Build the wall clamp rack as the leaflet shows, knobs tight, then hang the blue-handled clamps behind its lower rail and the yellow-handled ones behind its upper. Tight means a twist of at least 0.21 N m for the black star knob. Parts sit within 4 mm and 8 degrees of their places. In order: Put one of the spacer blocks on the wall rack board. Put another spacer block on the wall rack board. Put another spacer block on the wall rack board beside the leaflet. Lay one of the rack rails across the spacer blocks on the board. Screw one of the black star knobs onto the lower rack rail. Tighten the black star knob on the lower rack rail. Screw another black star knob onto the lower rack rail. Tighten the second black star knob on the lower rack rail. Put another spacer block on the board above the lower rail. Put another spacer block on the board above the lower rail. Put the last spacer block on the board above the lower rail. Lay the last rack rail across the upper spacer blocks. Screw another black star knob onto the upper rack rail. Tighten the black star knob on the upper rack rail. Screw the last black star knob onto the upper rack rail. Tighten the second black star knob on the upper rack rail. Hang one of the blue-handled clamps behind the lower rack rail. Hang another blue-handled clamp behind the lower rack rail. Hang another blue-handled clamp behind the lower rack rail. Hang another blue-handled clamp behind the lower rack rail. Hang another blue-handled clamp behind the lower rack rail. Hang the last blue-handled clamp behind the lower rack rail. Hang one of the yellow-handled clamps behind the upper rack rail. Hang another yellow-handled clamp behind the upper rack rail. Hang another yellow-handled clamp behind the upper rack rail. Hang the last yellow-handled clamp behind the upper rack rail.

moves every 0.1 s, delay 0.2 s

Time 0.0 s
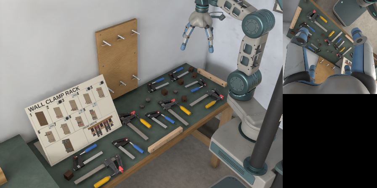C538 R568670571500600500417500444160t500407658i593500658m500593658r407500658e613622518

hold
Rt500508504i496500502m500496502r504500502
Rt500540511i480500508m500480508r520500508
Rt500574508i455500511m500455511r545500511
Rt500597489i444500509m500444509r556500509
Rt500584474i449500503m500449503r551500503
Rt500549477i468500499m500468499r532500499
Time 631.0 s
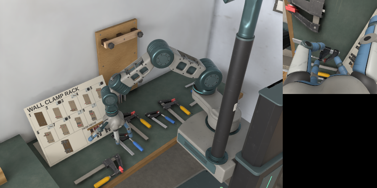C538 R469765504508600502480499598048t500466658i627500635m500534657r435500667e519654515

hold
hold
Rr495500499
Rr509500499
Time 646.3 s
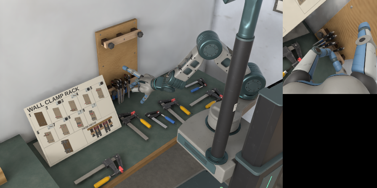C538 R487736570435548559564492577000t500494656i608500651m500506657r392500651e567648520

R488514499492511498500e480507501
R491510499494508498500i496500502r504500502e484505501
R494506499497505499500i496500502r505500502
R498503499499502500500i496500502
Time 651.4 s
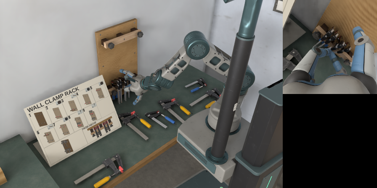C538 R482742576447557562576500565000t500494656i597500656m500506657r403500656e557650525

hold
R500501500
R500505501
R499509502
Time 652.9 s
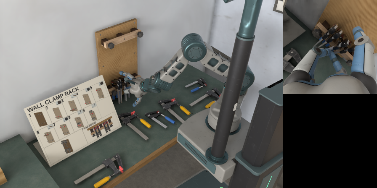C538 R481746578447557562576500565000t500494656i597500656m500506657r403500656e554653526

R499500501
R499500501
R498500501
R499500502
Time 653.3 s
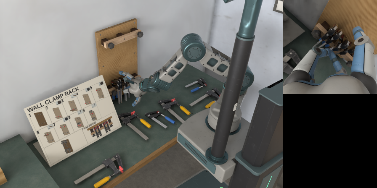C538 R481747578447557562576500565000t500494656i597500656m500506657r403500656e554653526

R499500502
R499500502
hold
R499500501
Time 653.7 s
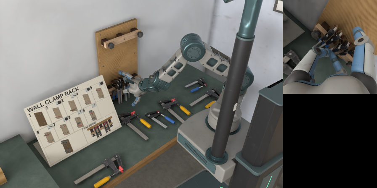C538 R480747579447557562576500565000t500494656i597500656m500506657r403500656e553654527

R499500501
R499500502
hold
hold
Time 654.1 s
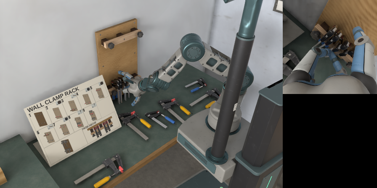C538 R480747579447557562576500565000t500494656i597500656m500506657r403500656e553654527

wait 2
R499499500
R498499500
hold
R500500499
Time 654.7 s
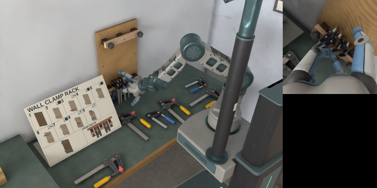C538 R479747580447557562576500565000t500494656i597500656m500506657r403500656e553654527

R501500497
R501500496
R500500495
R500500494
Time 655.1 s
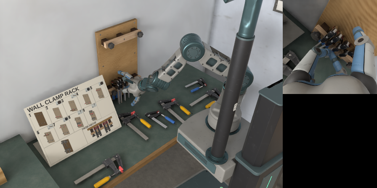C538 R479747579447557562576500565000t500494656i597500656m500506657r403500656e553654527

R499500494
R498500495
R497500496
R496500496
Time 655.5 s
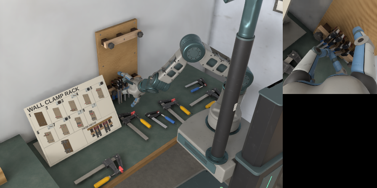C538 R479746576447557562576500565000t500494656i597500656m500506657r403500656e553654525

R495500496
R495500496
R496499496
R496499496
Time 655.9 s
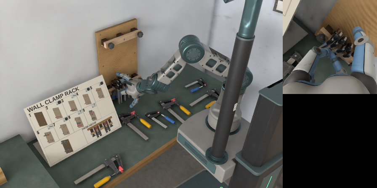C538 R477746575447557562576500565000t500494656i597500656m500506657r403500656e552654524

R495500498
R494501501
R494500502
R496499503
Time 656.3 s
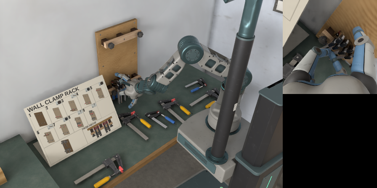C538 R475746574447557562576500565000t500494656i597500656m500506657r403500656e550655524

R499499503
R501500503
R502500503
R502500503
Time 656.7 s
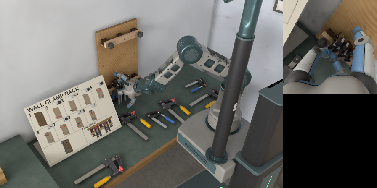C538 R474746575447557562576500565000t500494656i597500656m500506657r403500656e550655525

R502500504t500514491i499500500m500476484
R503500504t500512493i499500501m500480487r501500500
Rt500514492m500477485
Rt500516490i501500500m500474482r500500499
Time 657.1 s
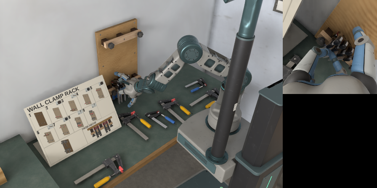C538 R475746576447557562576500565000t500494656i596500656m500507657r403500656e551655525

R501500499t500518488m500471479r499500500
R502500497t500520486m500469476
R502500496t500520487r499500500
R501500495
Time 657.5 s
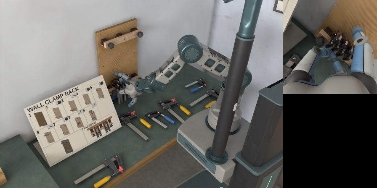C538 R476746576447557562576500565000t500494656i597500656m500506657r403500656e551654525

R500500494
R499500494
R497500495
R496500496
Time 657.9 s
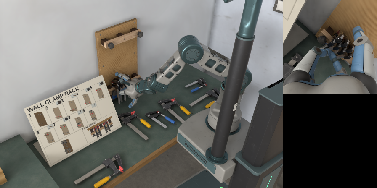C538 R476746574447557562576500565000t500494656i597500656m500506657r403500656e551654524

R496500496
R496500496
R495500496
R495500496
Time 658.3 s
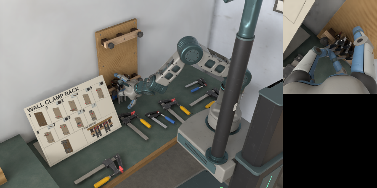C538 R474746572447557562576500565000t500494656i597500656m500506657r403500656e550655523

R496500497
R495500499
R495500502
R496500503
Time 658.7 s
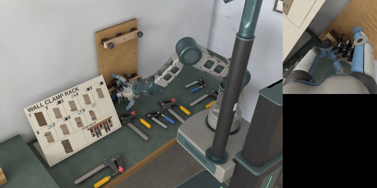C538 R472746571447557562576500565000t500494656i597500656m500506657r403500656e549656522

R498500503
R500500503
R501500504
R502499504
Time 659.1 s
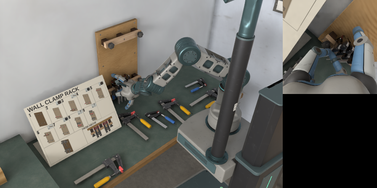C538 R471747572447557562576500565000t500494656i597500656m500506657r403500656e548656523

R502499503t500515491i499500500m500475483r501500500
Rt500510495i498500501m500483490r502500501
R501501500i499500500r501500500
R502501498t500512493i501500500m500480487
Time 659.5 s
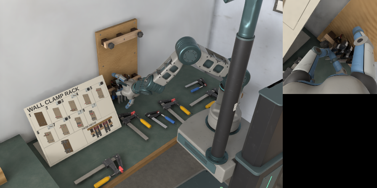C538 R471746573447557562576500565000t500493657i596500656m500507657r404500656e548656524

R504501497t500514491m500476484r499500500
R505500497t500516489m500473481
R505499498t500518488m500471479r499500500
R505499498t500520487m500468476
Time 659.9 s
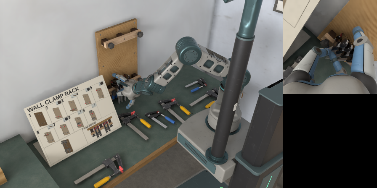C538 R473747572447557562576500565000t500494656i597500656m500507658r403500656e549655523

R505500500
R506500501
R506500502
R505500502
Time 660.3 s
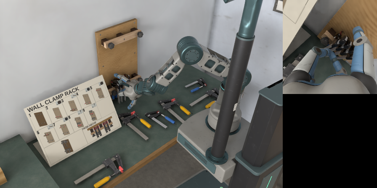C538 R475746572447557562576500565000t500494656i597500656m500507657r403500656e550655523

R505500503
R505500503
hold
R501500500
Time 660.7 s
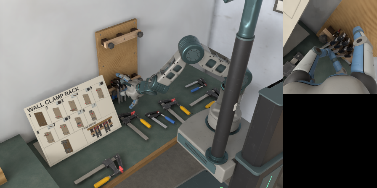C538 R477746573447557562576500565000t500494656i597500656m500507657r403500656e552654523

hold
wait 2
R501500502
R503501504
R504501505
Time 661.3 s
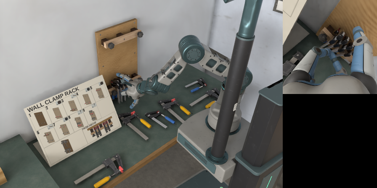C538 R478746573447557562576500565000t500494656i597500656m500507657r403500656e552654523

R504500505
R503500505
R503500505
R503500504
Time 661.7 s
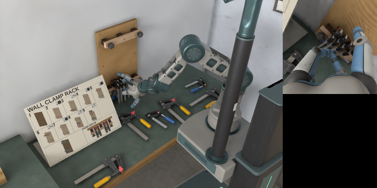C538 R479747576447557562576500565000t500494656i597500656m500507657r403500656e553653525

R504500504
R504500505
R503500505
R503500505
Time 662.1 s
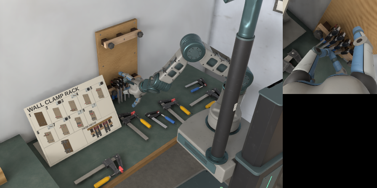C538 R481747577447557562576500565000t500494656i597500656m500507657r403500656e553653526

R504500505
R504500505
R504500505
R504500505
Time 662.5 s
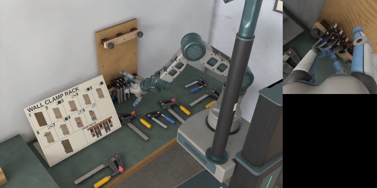C538 R483747580447557562576500565000t500494656i597500656m500507657r403500656e554653527

R504500504
R504500504
R504500505
R503500505
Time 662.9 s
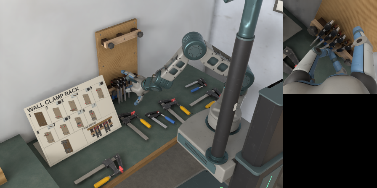C538 R484747581447557562576500565000t500494656i597500656m500507657r403500656e555652528

R502500505
R501500506
R501500506
R500500506
